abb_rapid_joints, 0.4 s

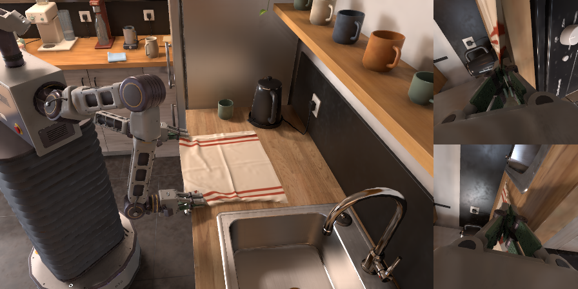R joints 145 58 111 123 137 97 -85, 212 -723 39, 80 -58 -16, -17 5 -98, 2. L joints 39 -10 -82 80 -29 -48 -21, 496 -378 25, 75 -61 -25, -19 16 -97, 2. Torso joints 385. Camera -359 -1255 898, 62 49 -61, 63 -78 1
T_ROB_R: MoveAbsJ [144.6,58.1,111.1,122.7,136.6,96.6,-85.1], vmax, fine, tool0;
T_ROB_R: g_MoveTo 1.6;
T_ROB_L: MoveAbsJ [38.8,-10.4,-81.8,79.6,-28.6,-48.1,-20.5], vmax, fine, tool0;
T_ROB_L: g_MoveTo 1.5;
Set_torso [385.4];

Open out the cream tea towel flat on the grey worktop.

T_ROB_R: MoveAbsJ [144.4,56.3,108.2,124.3,135.7,98.6,-82.9], vmax, fine, tool0;
T_ROB_R: g_MoveTo 0.0;
T_ROB_L: MoveAbsJ [39.1,-10.5,-81.4,80.4,-28.1,-48.6,-21.1], vmax, fine, tool0;
T_ROB_L: g_MoveTo 0.0;
